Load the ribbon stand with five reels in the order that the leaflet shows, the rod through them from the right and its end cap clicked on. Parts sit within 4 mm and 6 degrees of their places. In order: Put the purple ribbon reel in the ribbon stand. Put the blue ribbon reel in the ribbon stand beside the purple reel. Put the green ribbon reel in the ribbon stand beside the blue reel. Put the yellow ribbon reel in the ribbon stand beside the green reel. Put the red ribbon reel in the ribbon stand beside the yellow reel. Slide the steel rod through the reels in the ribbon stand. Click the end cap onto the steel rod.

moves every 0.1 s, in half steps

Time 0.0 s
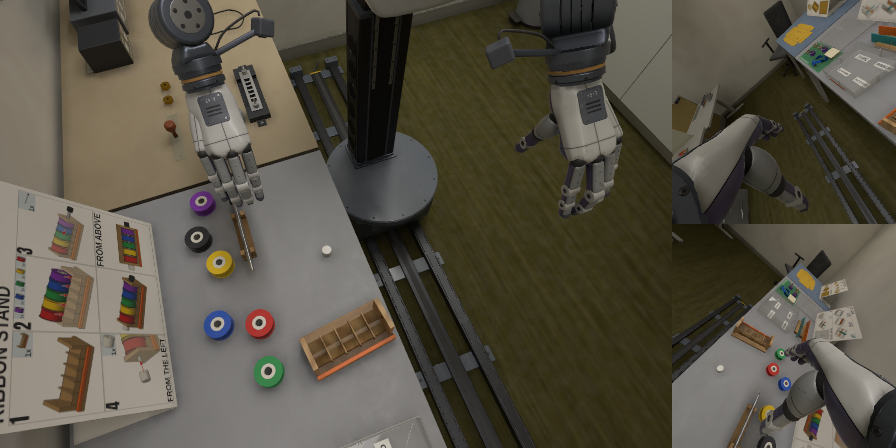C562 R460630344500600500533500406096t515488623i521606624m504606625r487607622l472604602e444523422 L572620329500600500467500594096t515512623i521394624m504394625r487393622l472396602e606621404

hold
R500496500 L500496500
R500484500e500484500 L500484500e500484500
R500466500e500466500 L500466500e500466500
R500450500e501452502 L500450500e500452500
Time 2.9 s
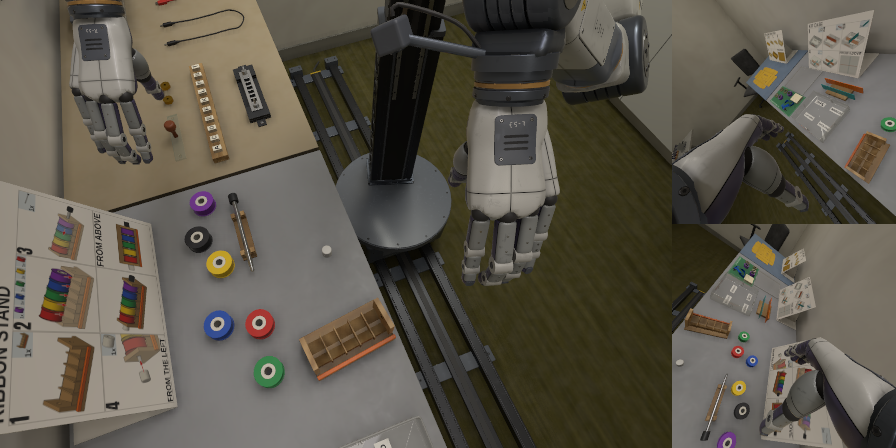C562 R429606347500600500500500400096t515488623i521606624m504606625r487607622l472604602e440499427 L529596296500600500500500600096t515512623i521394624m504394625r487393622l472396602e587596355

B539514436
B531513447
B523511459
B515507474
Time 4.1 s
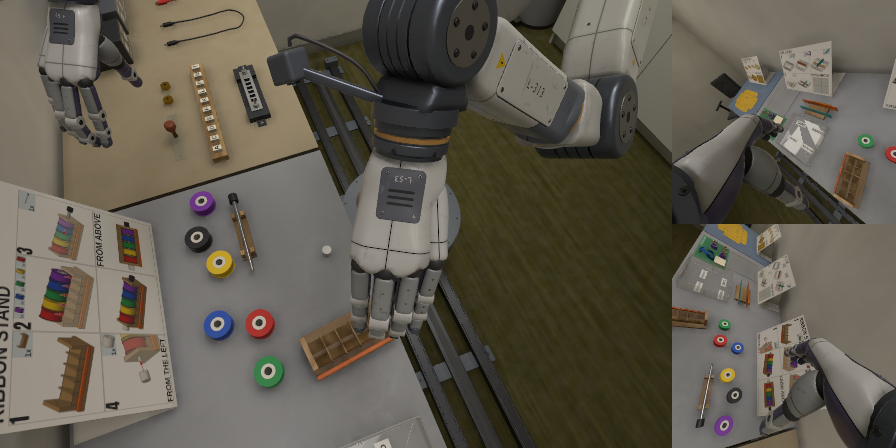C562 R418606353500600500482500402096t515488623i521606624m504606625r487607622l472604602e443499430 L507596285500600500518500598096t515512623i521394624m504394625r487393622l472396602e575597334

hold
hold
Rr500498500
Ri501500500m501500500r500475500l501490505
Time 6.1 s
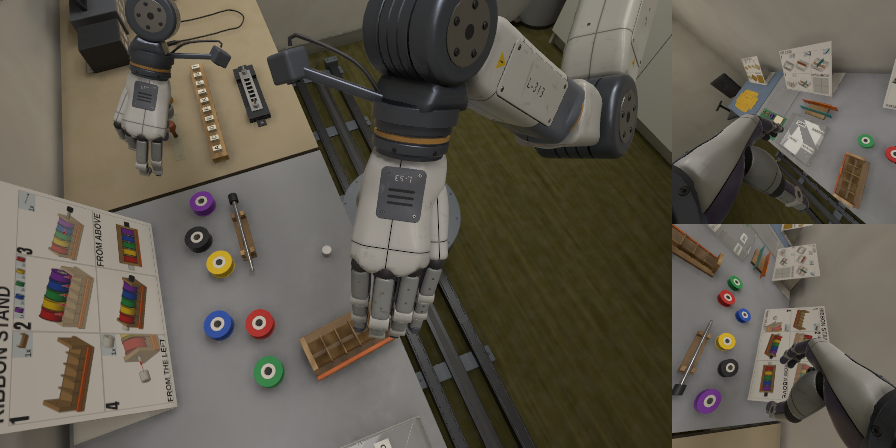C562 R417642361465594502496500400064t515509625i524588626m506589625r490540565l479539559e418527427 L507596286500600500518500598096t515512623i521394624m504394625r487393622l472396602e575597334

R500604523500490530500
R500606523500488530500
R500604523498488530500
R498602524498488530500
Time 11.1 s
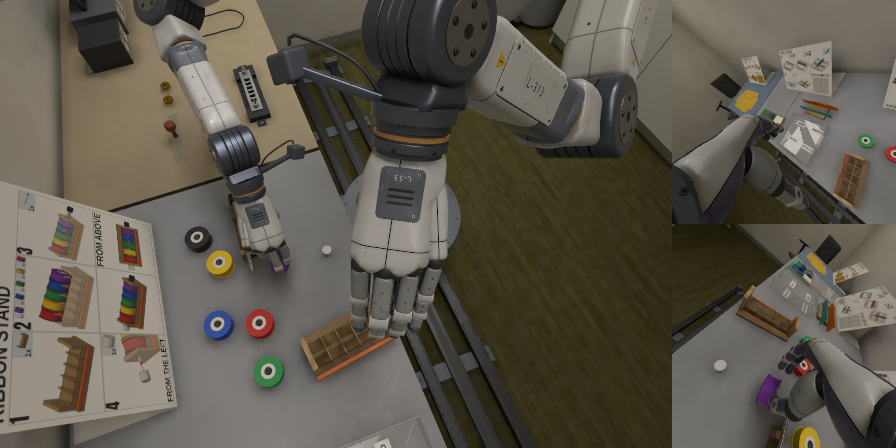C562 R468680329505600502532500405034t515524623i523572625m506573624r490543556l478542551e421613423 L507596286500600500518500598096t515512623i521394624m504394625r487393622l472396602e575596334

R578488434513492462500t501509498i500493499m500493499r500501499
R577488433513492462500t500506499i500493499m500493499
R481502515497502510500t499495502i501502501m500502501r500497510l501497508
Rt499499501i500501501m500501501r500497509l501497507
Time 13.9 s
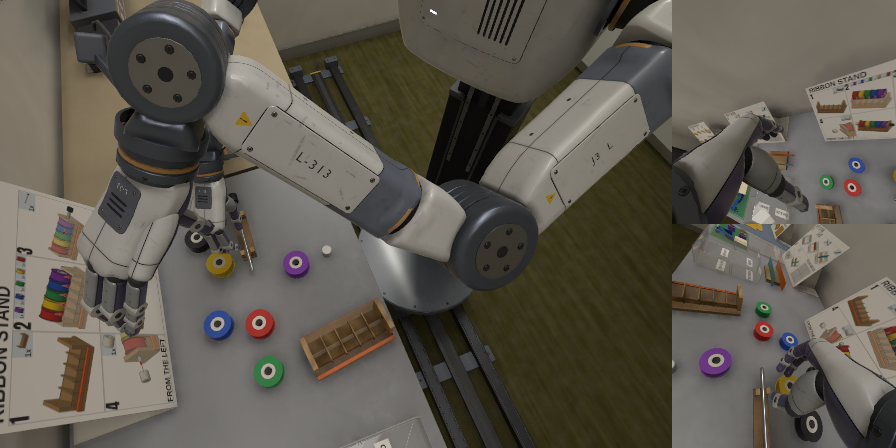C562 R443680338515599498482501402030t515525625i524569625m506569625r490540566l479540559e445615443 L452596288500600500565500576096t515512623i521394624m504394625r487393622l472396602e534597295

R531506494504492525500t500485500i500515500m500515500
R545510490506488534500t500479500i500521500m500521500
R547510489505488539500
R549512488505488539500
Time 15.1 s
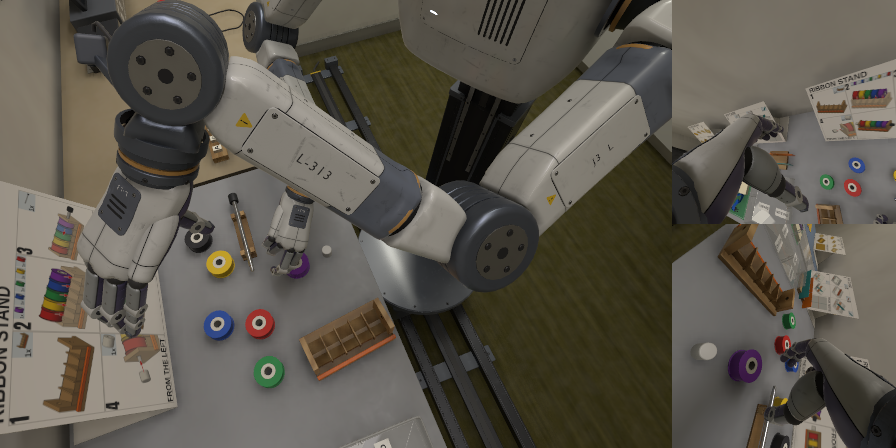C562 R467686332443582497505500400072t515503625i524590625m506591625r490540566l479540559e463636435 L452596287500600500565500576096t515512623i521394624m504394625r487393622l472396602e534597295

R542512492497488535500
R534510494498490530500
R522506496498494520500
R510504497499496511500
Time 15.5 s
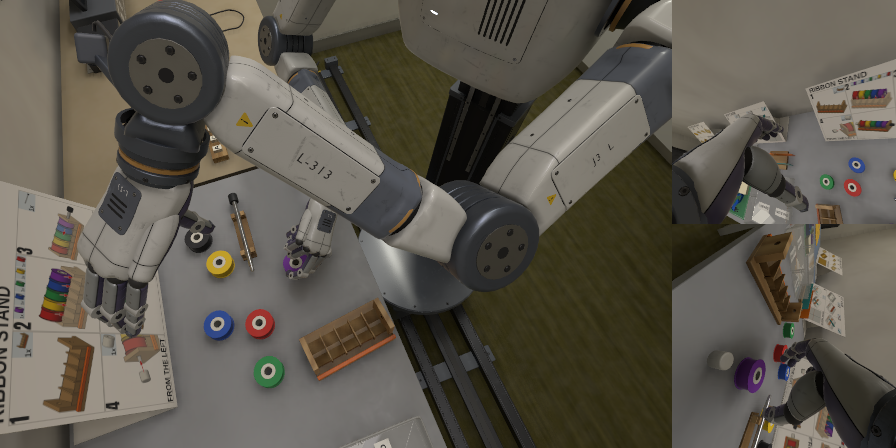C562 R473687331428569491512500401072t515503625i524590625m506591625r490540566l479540559e470640433 L452596287500600500565500576096t515512623i521394624m504394625r487393622l472396602e534597295

hold
hold
hold
hold
R500520500
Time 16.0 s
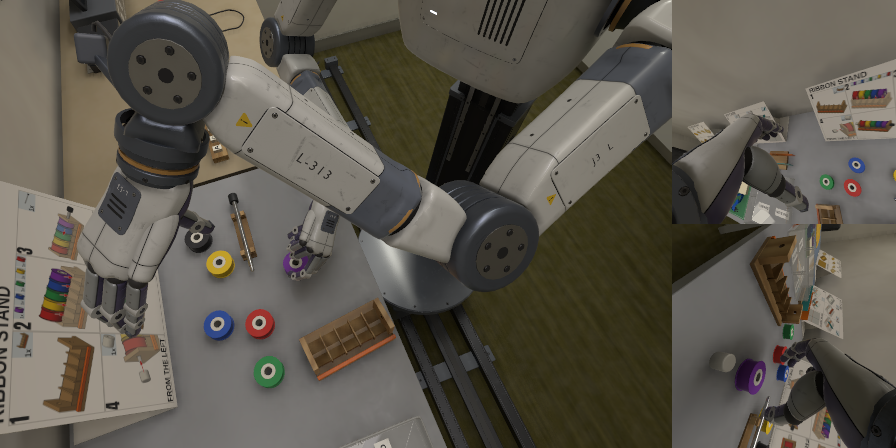C562 R473688330427568491513500401072t515503625i524590625m506591625r490540566l479540559e470641433 L452596287500600500565500576096t515512623i521394624m504394625r487393622l472396602e534597295

R500540500
R501552502
R501548502499500498500e509506495
R503540500e506504495
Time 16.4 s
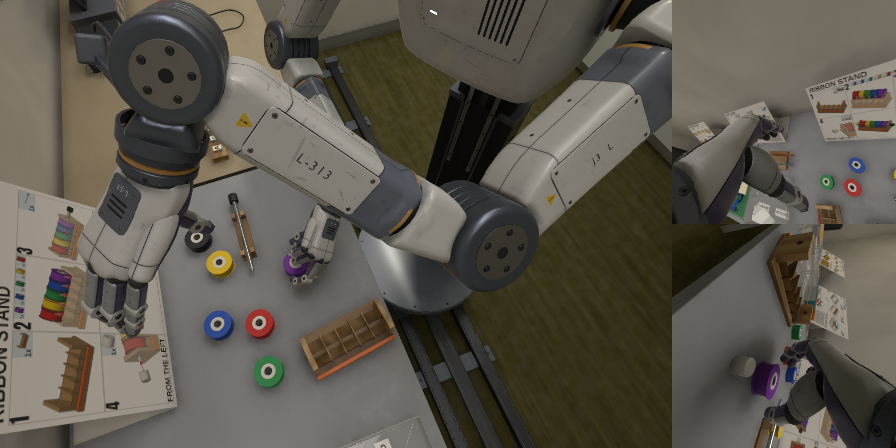C562 R473696331427568491513500401072t515503625i524590625m506591625r490540566l479540559e473642433 L452596287500600500565500576096t515512623i521394624m504394625r487393622l472396602e534597295

R500528500
R501516502
hold
hold
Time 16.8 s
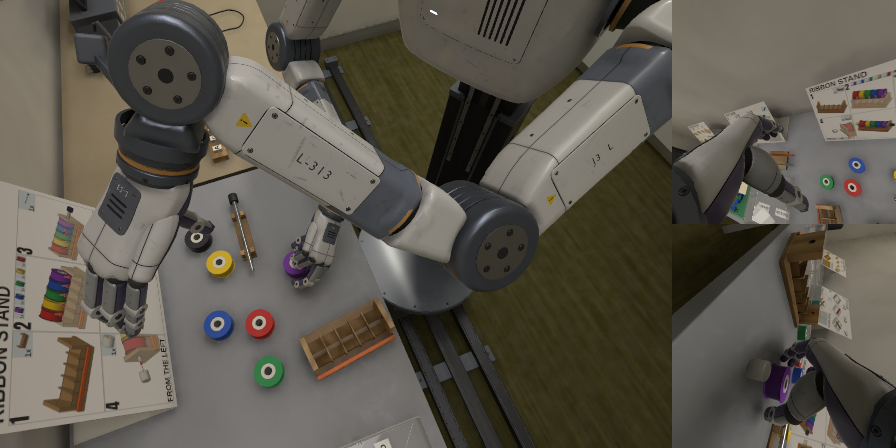C562 R474700331427568490513500401072t515503625i524590625m506591625r490540566l479540559e473642432 L452596287500600500565500576096t515512623i521394624m504394625r487393622l472396602e534597295

R500500500
hold
Rt500511500i500488500m500488500
hold
Rt500511500i500489500m500488500
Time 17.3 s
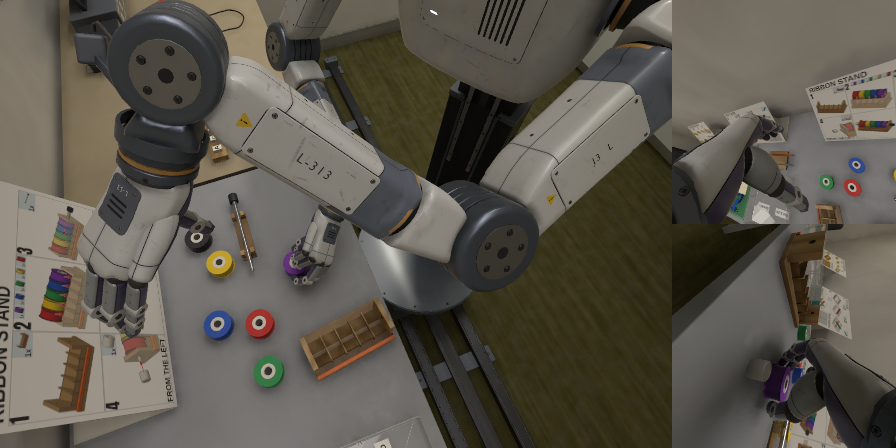C562 R474700331427568490513500401054t515512625i524580625m506580626r490540566l479540559e473642432 L452596287500600500565500576096t515512623i521394624m504394625r487393622l472396602e534597295

Rt500510500i500488500m500488500
Rt500501500i499499500m500499500
Rt501508499i499498499m500498498r500501498l500500499
Rt501515498i499497499m500497498r500500497l500500497
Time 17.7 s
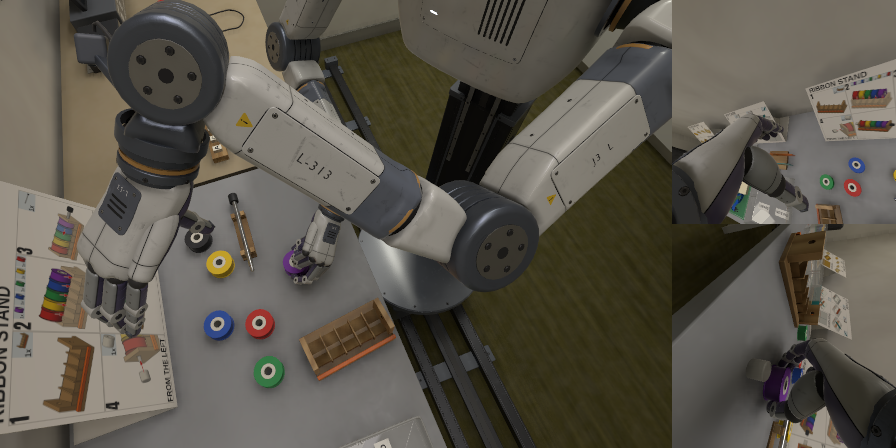C562 R474700331427568490513500401052t515512625i524579625m506579625r490540565l479540559e473642432 L452596287500600500565500576096t515512623i521394624m504394625r487393622l472396602e534597295

Ri499495499m500495498
R500488497500500497500t501515498i499491499m500491498r500500497
R505466494502500493500r500500497l501501498
R510454487503498485500l501501498
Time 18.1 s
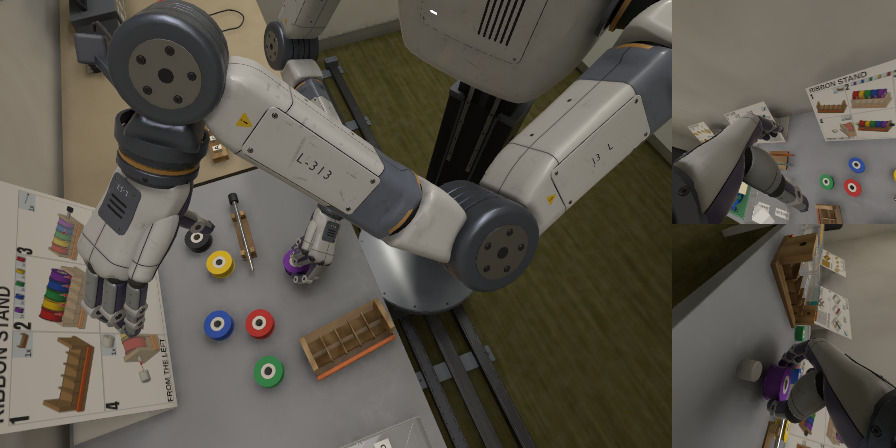C562 R474696330430570491513500401050t515513624i523578625m506578625r490540561l479540555e473642432 L452596287500600500565500576096t515512623i521394624m504394625r487393622l472396602e534597295

R520460480504494476500m500492499r500500497l500501498
R523470474505492468500
R526478472506492462500t500515498r500501497l500500498
R527478469507492459500
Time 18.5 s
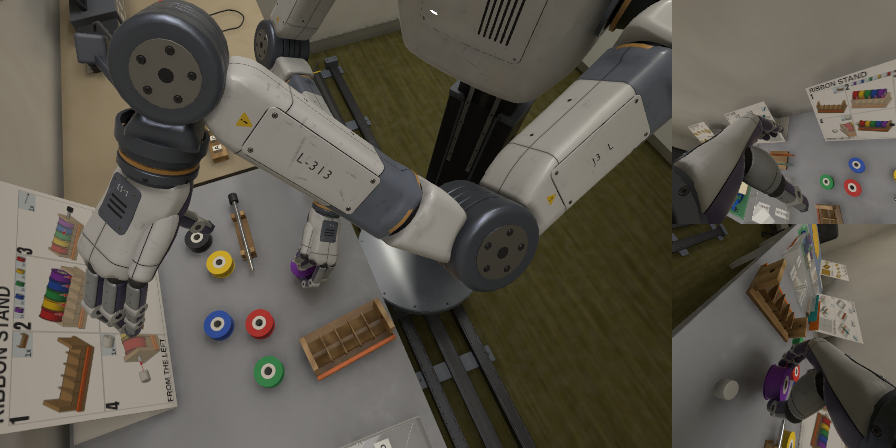C562 R480691325448585491518500402050t515513624i524578625m506578625r491540558l479541553e468640429 L452596287500600500565500576096t515512623i521394624m504394625r487393622l472396602e534597295

R527482469508492461500l500501498
R525482468508492461500i500492499r499501499
R528484468509490460500
R528484468511490461500e468480459
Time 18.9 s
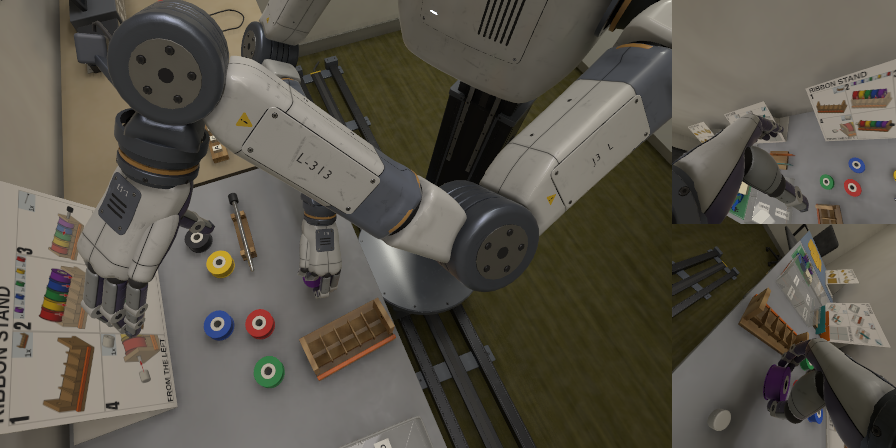C562 R486688319472596493524500403050t515513624i524578625m506578626r490541557l478542552e463637423 L452596287500600500565500576096t515512623i521394624m504394625r487393622l472396602e534597295

R528482468511492461500r500501499l500500499e471480456
R529484470511492461500
R528484471511492461500
R527486469512492460500
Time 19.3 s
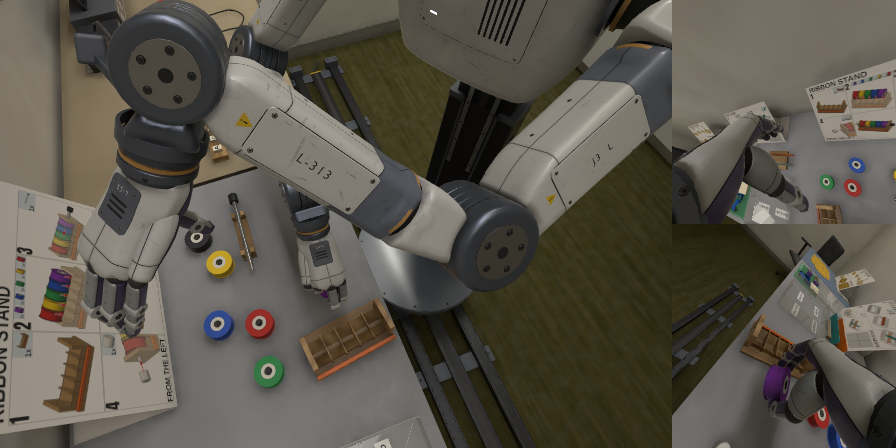C562 R493685313498600500530501405050t515513624i524578625m506578626r490542556l478542551e458634414 L452596287500600500565500576096t515512623i521394624m504394625r487393622l472396602e534597295

R527486469513492462500
R528486468513492462500
R528486468513492462500
R528486468513492462500
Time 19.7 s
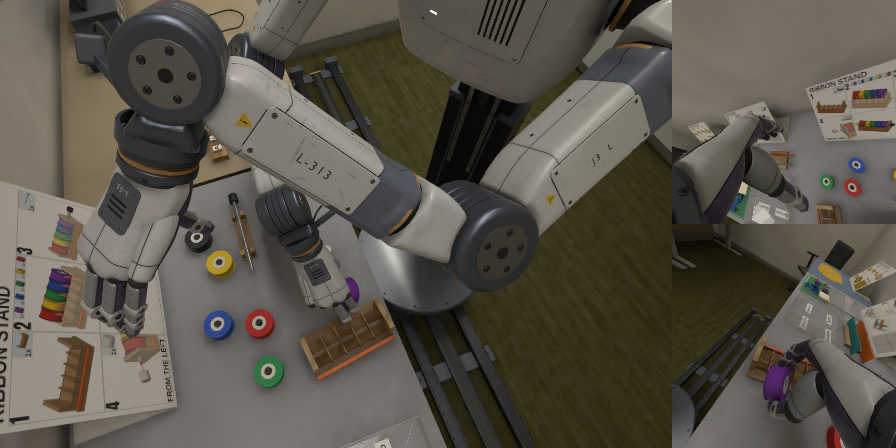C562 R499682307524597510536501407050t514513624i524578625m506578626r490542556l478542551e457632405 L452596287500600500565500576096t515512623i521394624m504394625r487393622l472396602e534597295

R527486466513492462500
R528486468515492463500
R528486468515492463500
R529488470516490465500
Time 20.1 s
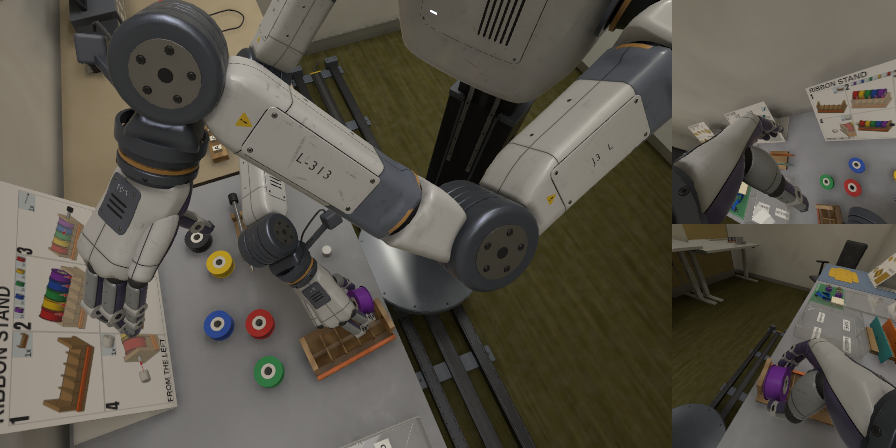C562 R506679301546586521541500409050t514513624i524578625m506578626r490542556l478542551e461632394 L452596287500600500565500576096t515512623i521394624m504394625r487393622l472396602e534597295

R527490469517492467500
R525492473515494471500
R518494481511496479500
R511496489506496488500
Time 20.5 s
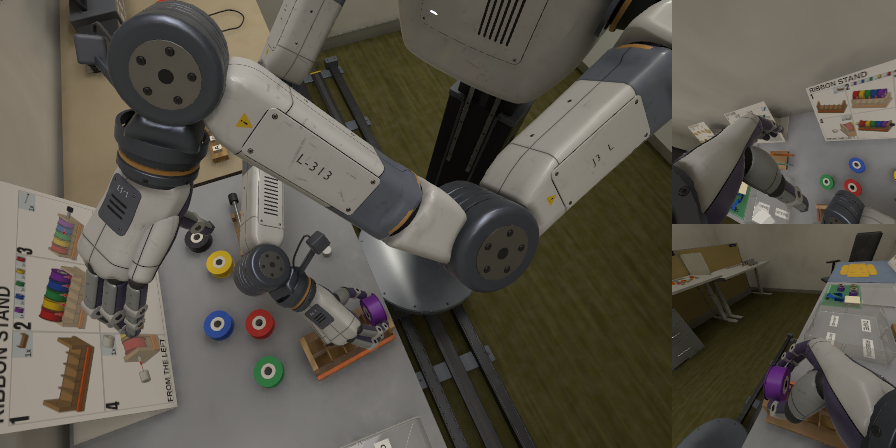C562 R511677296560574531545501411050t514513624i524578625m506578626r490542556l478542551e467631383 L452596287500600500565500576096t515512623i521394624m504394625r487393622l472396602e534597295

hold
hold
hold
hold
R500520500500502497500
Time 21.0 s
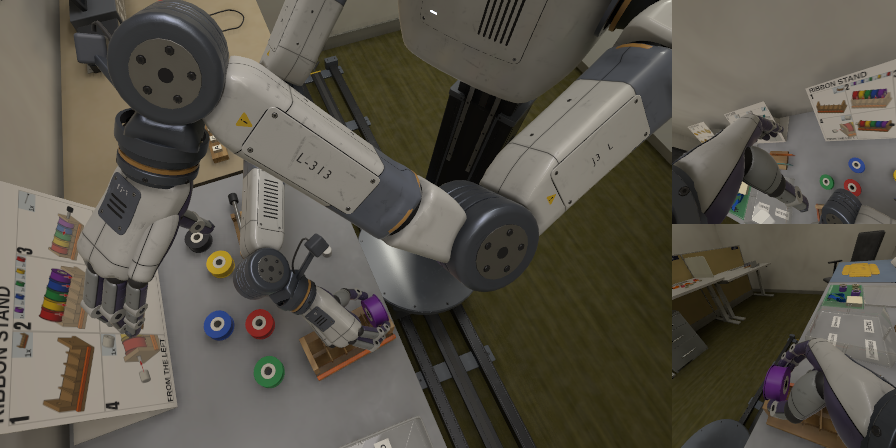C562 R511677296560573532546501411050t514513624i524578625m506578626r490542556l478542551e467631382 L452596287500600500565500576096t515512623i521394624m504394625r487393622l472396602e534597295

R500538497
R502544499500502497500
R502534499t502515498r500501500
R506528505
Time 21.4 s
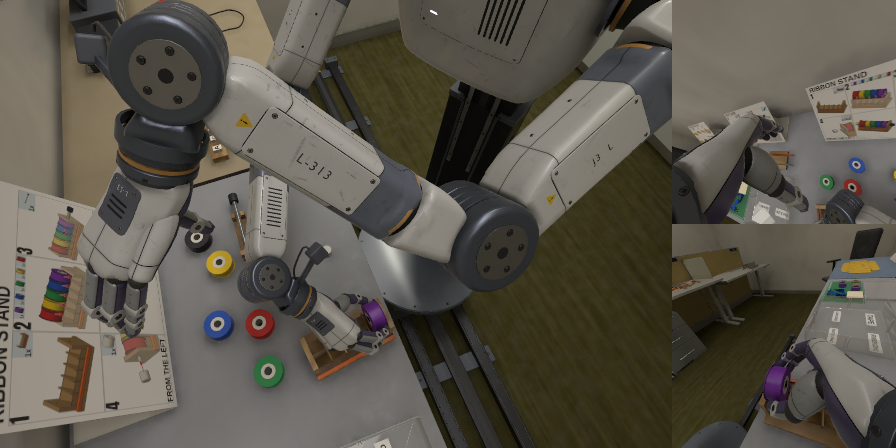C562 R511684296562572531545500411050t515513624i524578625m506578626r490542556l478542551e471632381 L452596287500600500565500576096t515512623i521394624m504394625r487393622l472396602e534597295

R512520506
R509516505
R504514502
R503516500
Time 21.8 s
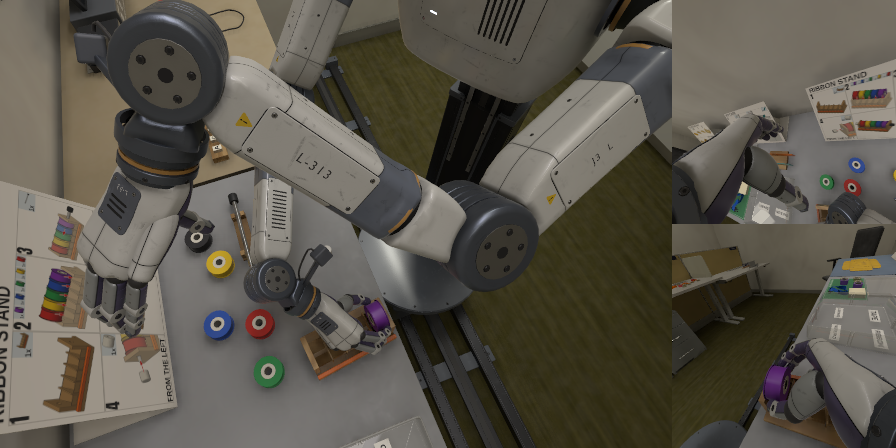C562 R512688297562572531545500411050t515513624i524578625m506578626r490543556l478542551e472633381 L452596287500600500565500576096t515512623i521394624m504394625r487393622l472396602e534597295

R502518499
R499522498
R496524498
R497518500
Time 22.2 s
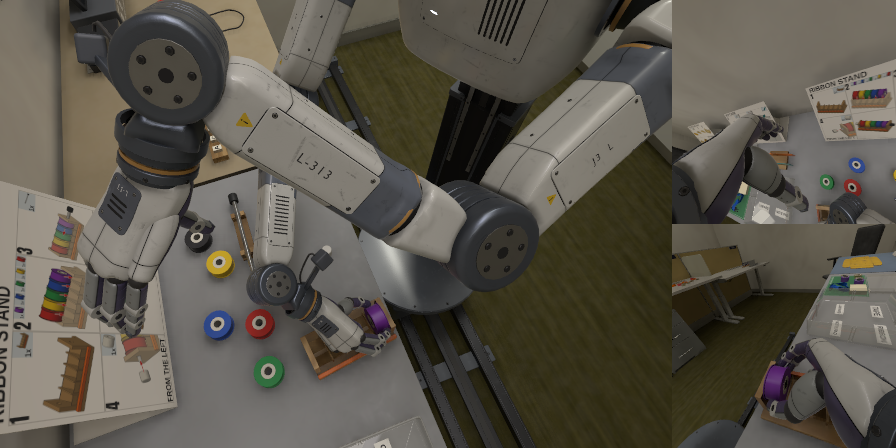C562 R512692296562572531545500411050t515513624i524578625m506578626r490543556l478542551e474634379 L452596287500600500565500576096t515512623i521394624m504394625r487393622l472396602e534597295

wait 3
Rt500508499i499496499m500496499
Rt500499500i500499500m500499500
Rt500498500i500502500m500502500
Rt500496500i500504500m500504500
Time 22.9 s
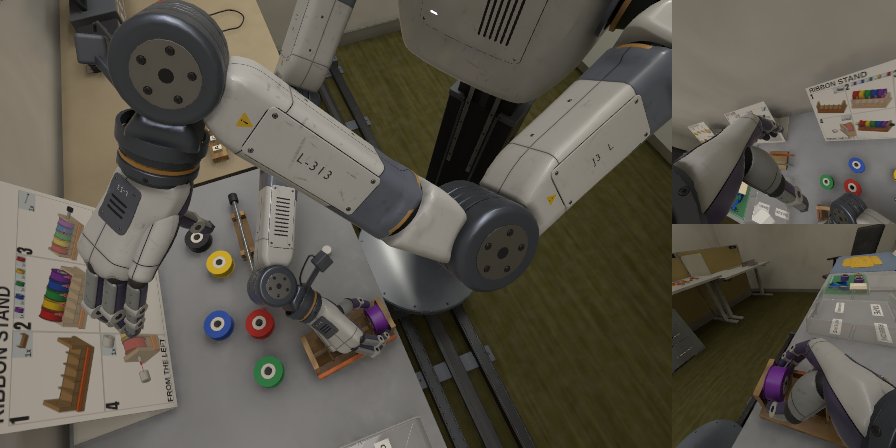C562 R512693296562572531545500411053t515511624i524579625m506579626r490543556l478542551e475634379 L452596287500600500565500576096t515512623i521394624m504394625r487393622l472396602e534597295

Rt500491500i500512500m500512500r500499502l500499501
Rt500491500r500498504l501497503
Rt500495500r500499503l501498505
Rr500499506
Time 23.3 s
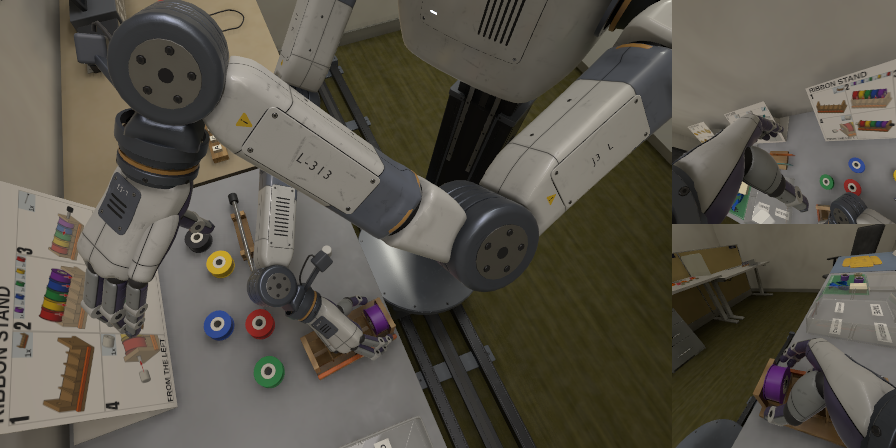C562 R512693296562572531545500411073t515503624i524590625m506590626r490541559l479539554e475634379 L452596287500600500565500576096t515512623i521394624m504394625r487393622l472396602e534597295

R497484500r500499505l500500502
R492454499500502500500i499500500r500499505l500500502
R474436500500508500500r500500502
R451440502500518500500r500500502l500500502e451492541
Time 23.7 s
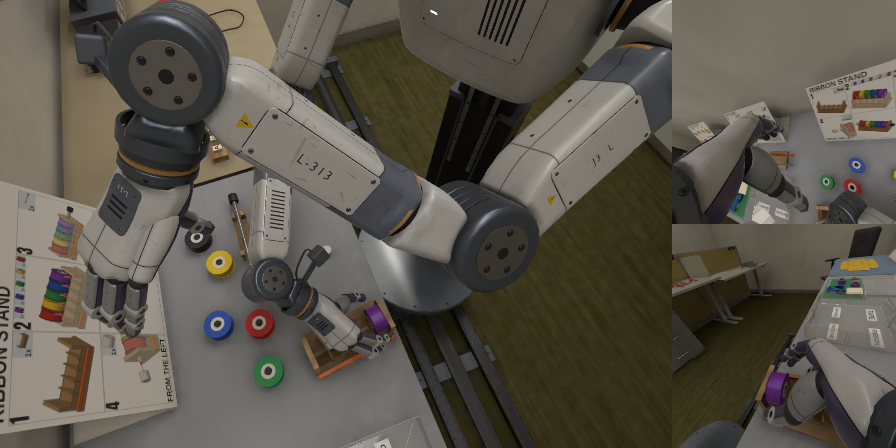C562 R510686296562572530543500410073t515503624i524591625m506591626r490540565l479539557e471633382 L452596287500600500565500576096t515512623i521394624m504394625r487393622l472396602e534597295

R425460505498528501500m500499500l500500502
R401478506498534501500
R391492506498536501500l500500502
R387500504501538502500
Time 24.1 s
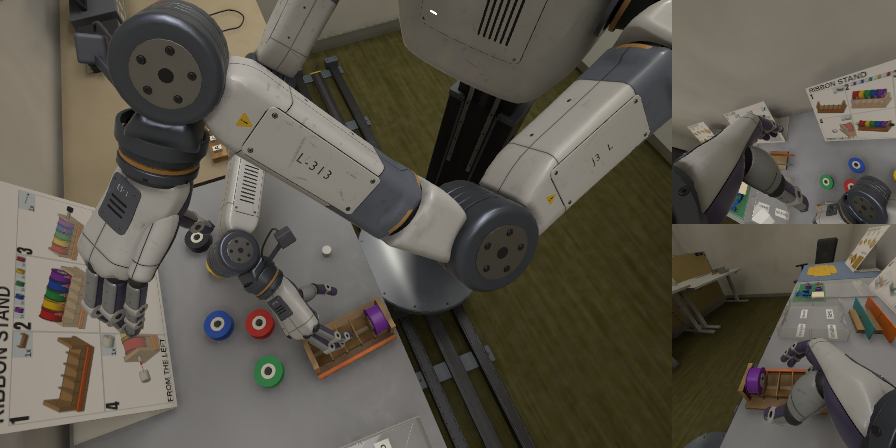C562 R492680297566573515523500403073t515503624i523591625m506590626r490540566l478539559e462632392 L452596287500600500565500576096t515512623i521394624m504394625r487393622l472396602e534597295

R392504505501540502500
R391508506500540503500
R389510507500540503500
R388510506500538503500
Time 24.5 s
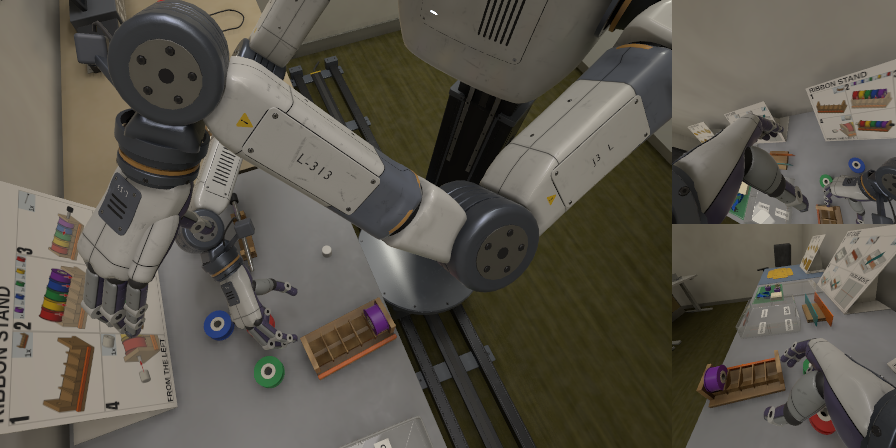C562 R470681297567574497495500400073t515503624i523591625m506590626r490540566l478539560e458631401 L452596287500600500565500576096t515512623i521394624m504394625r487393622l472396602e534597295

R388514506501538504500e480490523
R390516505501540504500e483488518
R390518505501540504500e489490511
R397520504500538503500e494494502
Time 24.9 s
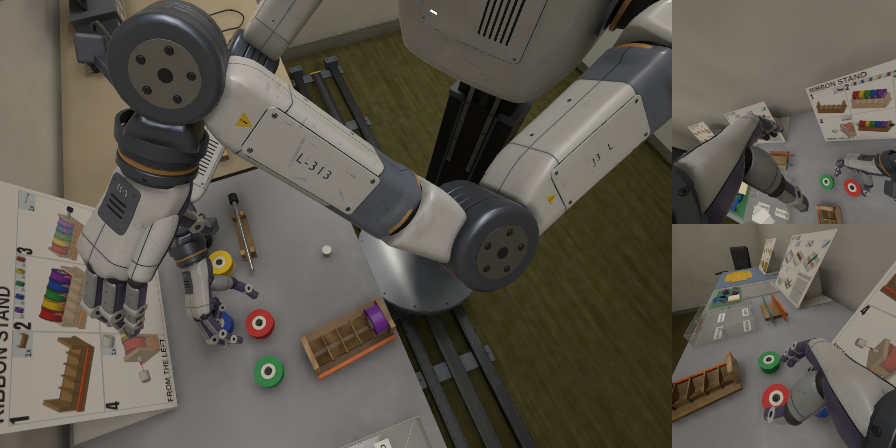C562 R448684298562576480469500405073t515503624i523591625m506590626r490540566l478539560e455629404 L452596287500600500565500576096t515512623i521394624m504394625r487393622l472396602e534596295

R410522504501532502500e495496496
R434516503501524502500 L500500500
R462510499501514502500
R483504501
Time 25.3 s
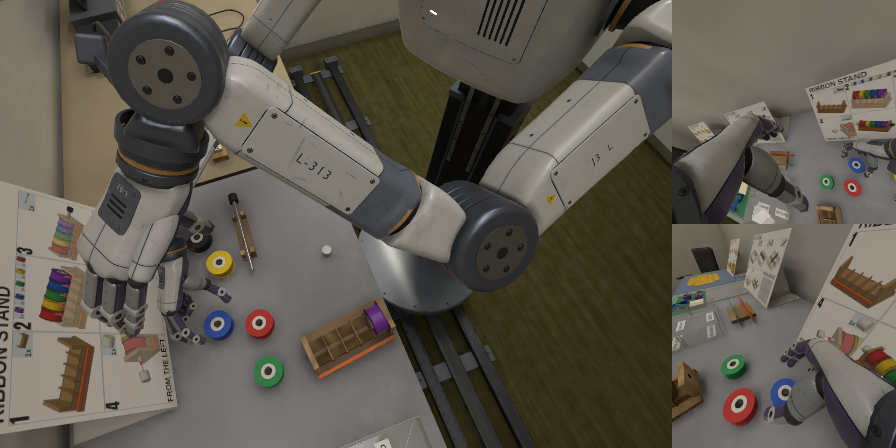C562 R433688298557576470453500412073t515503624i523591625m506590626r490540566l478539560e454629403 L452596287500600500565500576096t515512623i521394624m504394625r487393622l472396602e534597295

hold
hold
hold
R500520500
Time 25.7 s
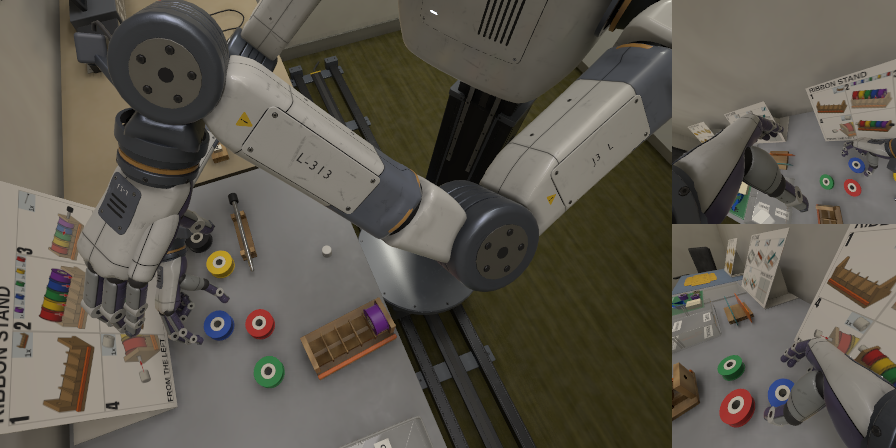C562 R433688298557577470452500412073t515503624i523591625m506590626r490540566l478539560e454629403 L452596287500600500565500576096t515512623i521394624m504394625r487393622l472396602e534597295

R498538501498502501500
R500550500
R501546502
R500538500
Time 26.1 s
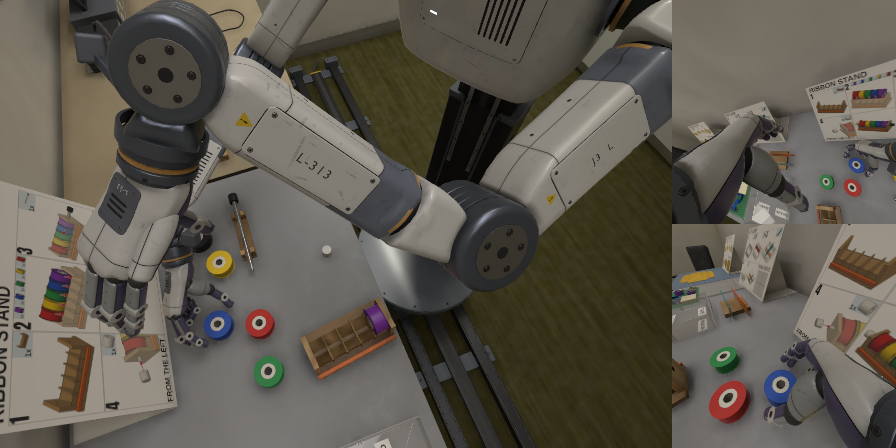C562 R433697298556577469452500412073t515503624i523591625m506590626r490540566l478539560e457631399 L452596287500600500565500576096t515512623i521394624m504394625r487393622l472396602e534596295

R498528501
R499516498
hold
hold
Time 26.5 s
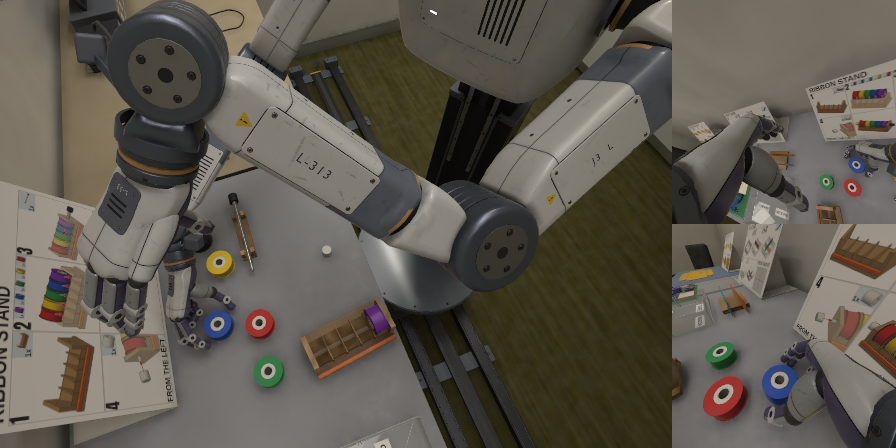C562 R433700298556577469452499412073t515503624i523591625m506590626r490540566l478539560e459631396 L452596287500600500565500576096t515512623i521394624m504394625r487393622l472396602e534596295

hold
Rt500506500i500494500m500494500
Rt500512500i500488500m500488500
Rt500512500i500488500m500488500
Rt500511500i500488500m500488500
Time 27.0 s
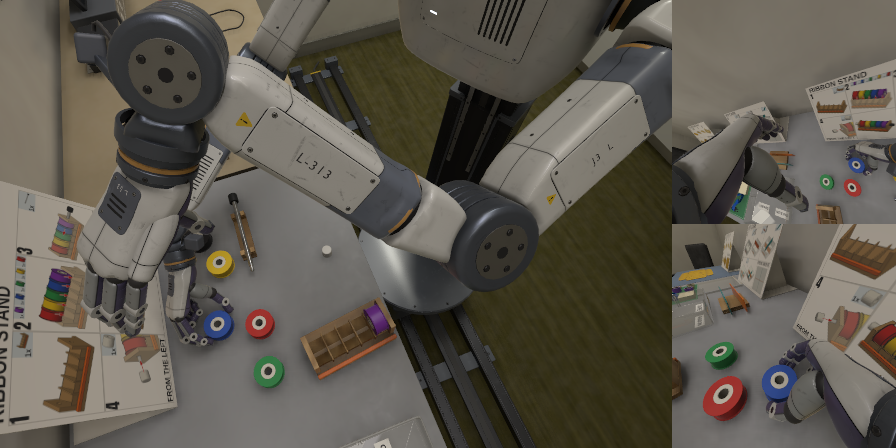C562 R433700298556577469452499412053t515512624i523580625m506580626r490540566l478539560e459631396 L452596287500600500565500576096t515512623i521394624m504394625r487393622l472396602e534597295

Rt500499500i500495500m500498499
Rt500505500i500499500m500498499r500500499l501500499
Rt500512499i500498500m500497499r500500497l501500497
Rt501517498i500497499m500495499
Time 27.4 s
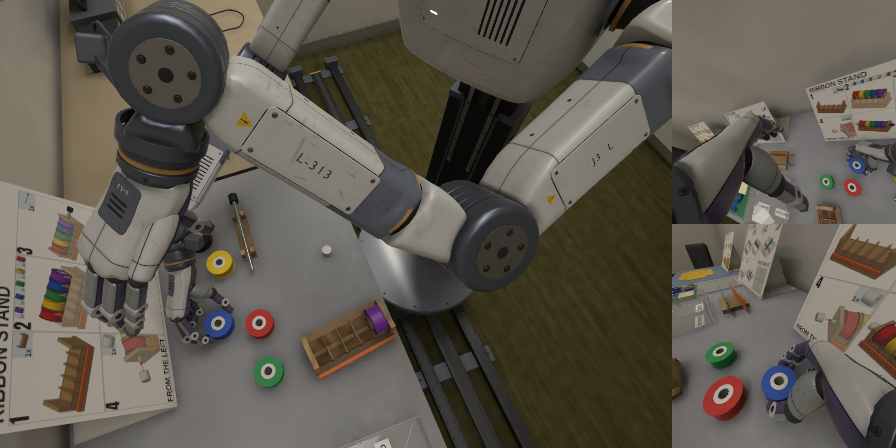C562 R433700298556577469452499412052t515512625i524579626m506579625r490540565l479539559e459631396 L452596287500600500565500576096t515512623i521394624m504394625r487393622l472396602e534597295

R500496500501498502500t501515498i499495499r500500497l501500497
R506476501502496503500t501515498i499492499m500491498r500500497l501500497
R516454498503494508500i499491499m500490498r500500497
R532444495505490514500r500500497l500500498
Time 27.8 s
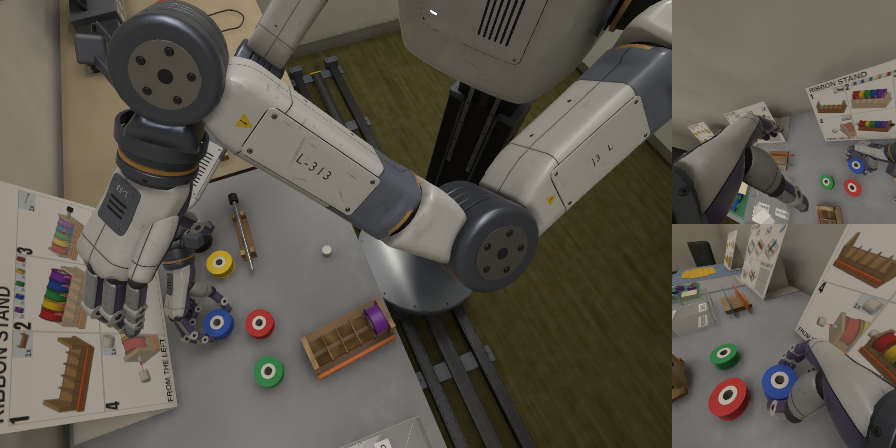C562 R434696298555579471454500411050t515514624i524579625m507579626r490540561l480539555e457631400 L452596287500600500565500576096t515512623i521394624m504394625r487393622l472396602e534597295

R546446494509484518500r500500497l500500498
R556454494510480523500
R561460493510478525500r500501498l500501498
R562466492509476528500
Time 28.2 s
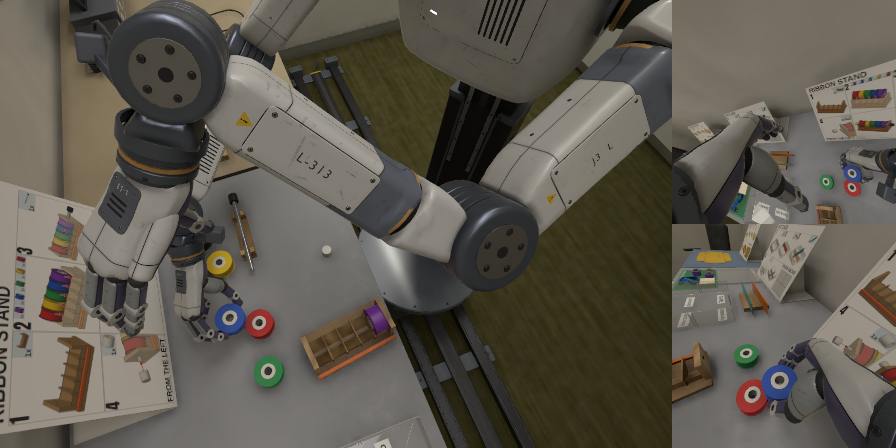C562 R444687297545588482465499406050t515513624i524578625m507578626r491540558l479540553e452628406 L452596287500600500565500576096t515512623i521394624m504394625r487393622l472396602e534597295

R561470493509476528500e482482499
R562476495508478527500r499501499l500501499
R564476494506478528500
R564478494506478528500
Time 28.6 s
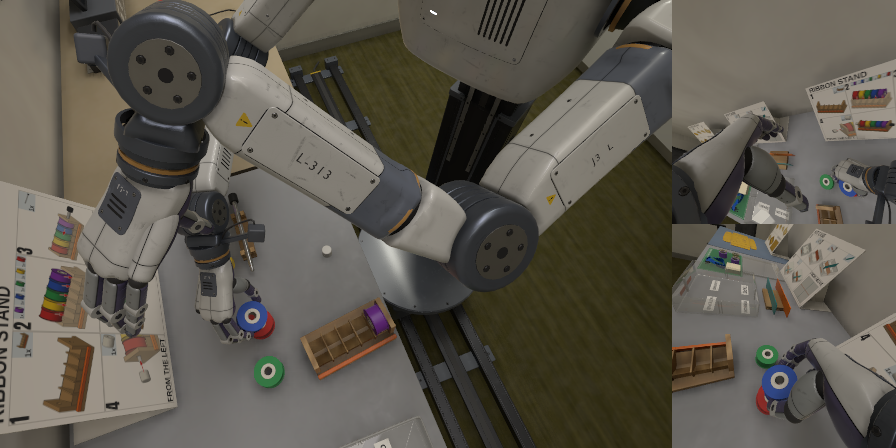C562 R456682297528596493480499402050t515513624i524578625m507578626r490541557l479541552e450625405 L452596287500600500565500576096t515512623i521394624m504394625r487393622l472396602e534597295

R564478494505476529500r500501499l500501499
R562482495504476528500
R565484495502476529500
R565486495502478529500
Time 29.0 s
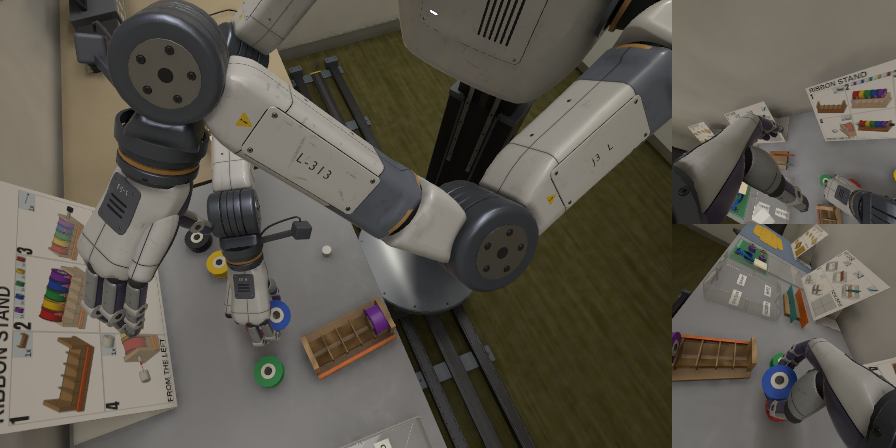C562 R468678296509600499496499400050t515513624i524578625m507578626r490542556l478542551e451625402 L452596287500600500565500576096t515512623i521394624m504394625r487393622l472396602e534597295

R563486497500478530500
R563488497498478530500
R562490498498478530500
R562494498496478528500
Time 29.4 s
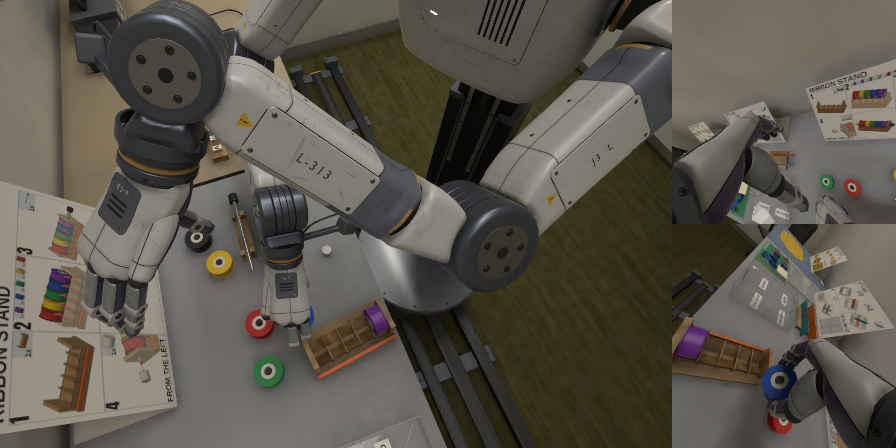C562 R479676295489599498511499401050t515513624i524578625m507578626r490542556l478542551e453627398 L452596287500600500565500576096t515512623i521394624m504394625r487393622l472396602e534597295

R563494497495476529500
R563496499495478529500
R563496499494478528500
R563502499492478529500
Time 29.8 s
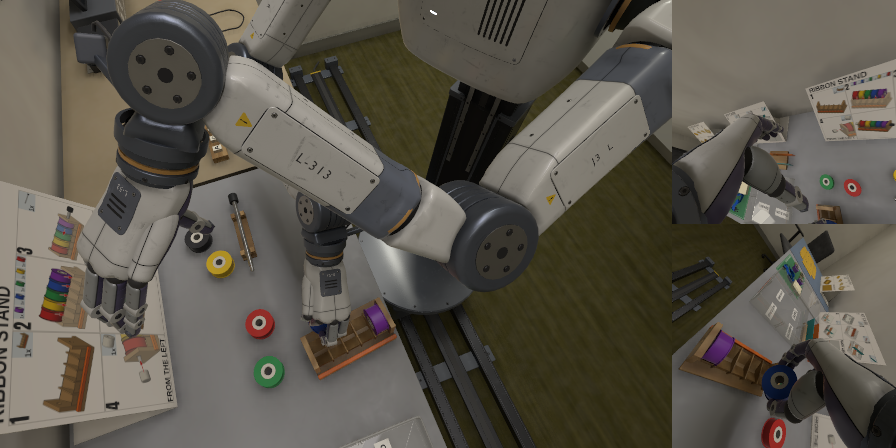C562 R491675294470595491527499404050t515513624i524578625m507578626r490542556l478542551e457629394 L452596287500600500565500576096t515512623i521394624m504394625r487393622l472396602e534597295

R562506498491478527500e521508478
R563508499491478527500
R556508500491480525500
R544510501492484519500
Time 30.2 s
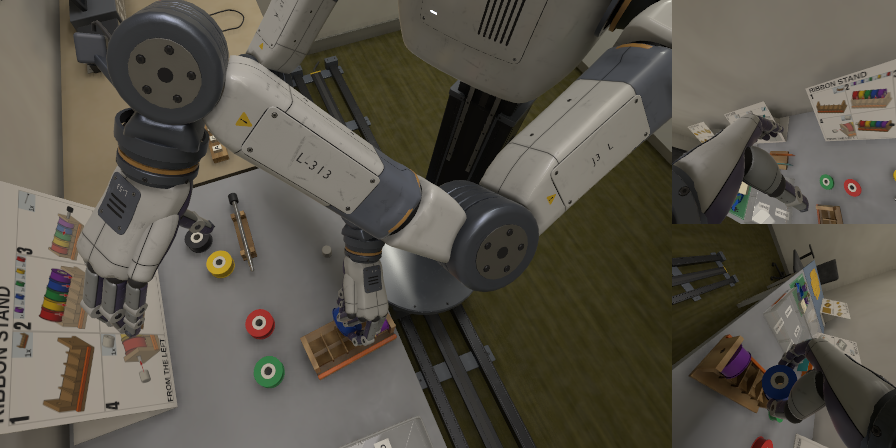C562 R502676294455587480541500409050t515513624i524578625m507578626r490542556l478542551e462631390 L452596287500600500565500576096t515512623i521394624m504394625r487393622l472396602e534596295

R528508501494488512500
R513504500
hold
R500500500500500500500
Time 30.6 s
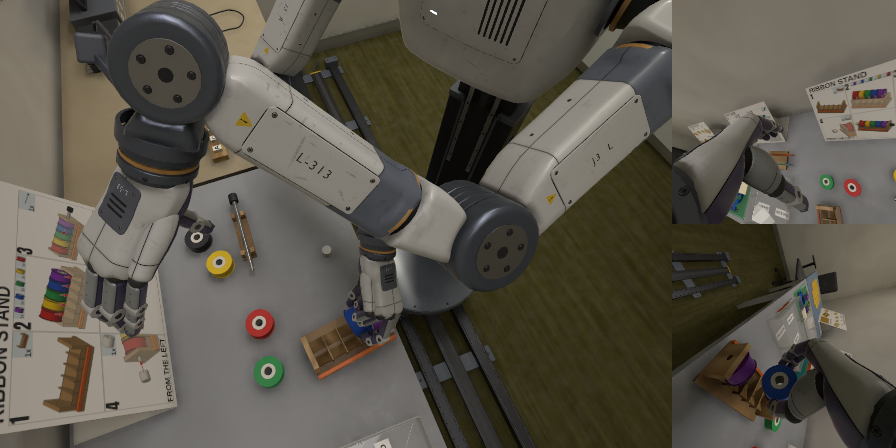C562 R506676294451584475546500411050t515513624i524578625m507578626r490542556l478542551e464632389 L452596287500600500565500576096t515512623i521394624m504394625r487393622l472396602e534596295

hold
R500500500
R500512500498500504500
R503534500496500508500
R504548502495500509500
R507550502
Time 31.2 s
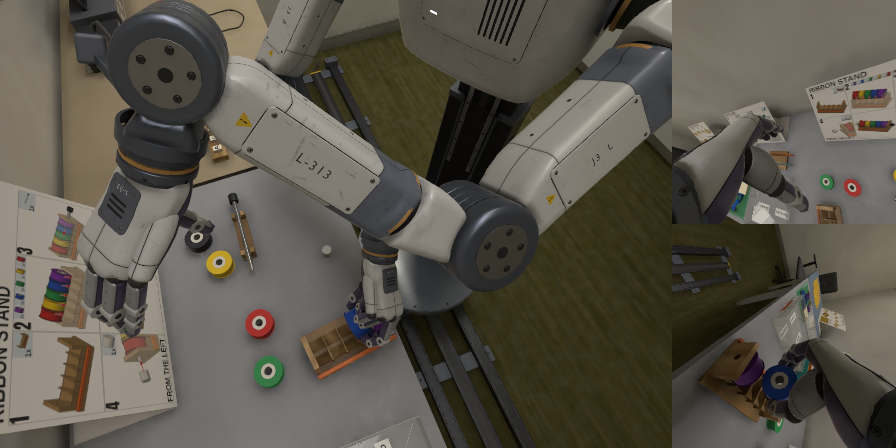C562 R506682294448581474545500411050t515513624i524578625m507578626r490542556l478542551e466634390 L452596287500600500565500576096t515512623i521394624m504394625r487393622l472396602e534597295

R506540501
R504530502
R497518500
R493510498
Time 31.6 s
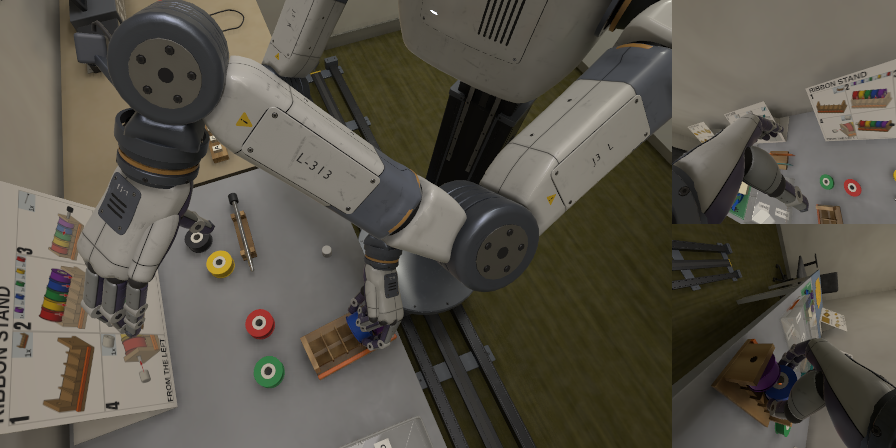C562 R507688294447580473545500411050t515513624i524578625m507578626r490542556l478542551e469636392 L452596287500600500565500576096t515512623i521394624m504394625r487393622l472396602e534596295

R496506498496502508500
R502506503489502521500
R512510506485500532500e528518501
R513512507481500538500e533518500
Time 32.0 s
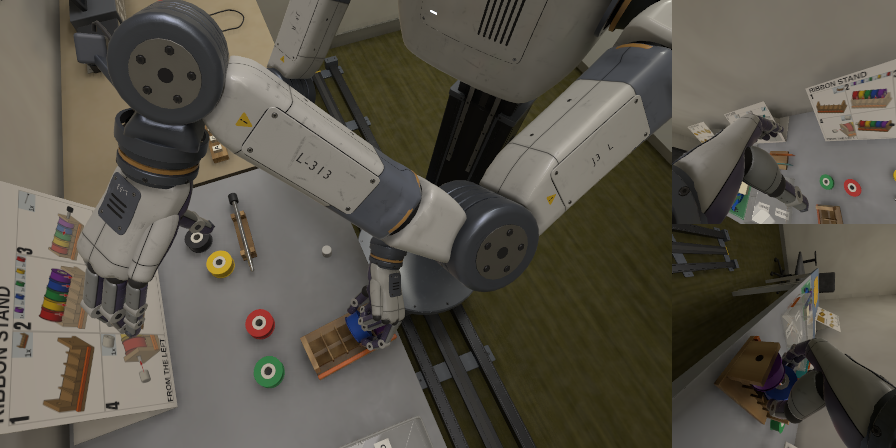C562 R507689294438572469545500411050t516513624i524578625m507578626r490542556l478542551e472639392 L452596287500600500565500576096t515512623i521394624m504394625r487393622l472396602e534597295

R512512506483500531500
R508514504491500517500
R504514502498500507500
R501516502500500503500
